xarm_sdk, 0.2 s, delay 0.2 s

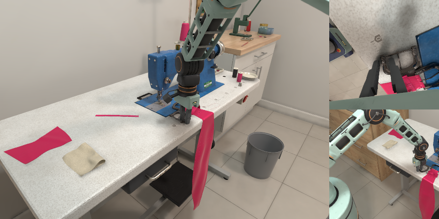R 628 -174 -7, 0 0 -100, 97 -25 0, 20. Camera 237 392 425, 57 -66 -48, -75 -66 2
arm.set_servo_cartesian([627.6, -174.1, -6.6, 180.0, 0.0, 75.7])
arm.set_gripper_position(209)

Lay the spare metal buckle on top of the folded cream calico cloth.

arm.set_servo_cartesian([627.8, -173.8, -5.1, 180.0, 0.1, 75.7])
arm.set_gripper_position(0)
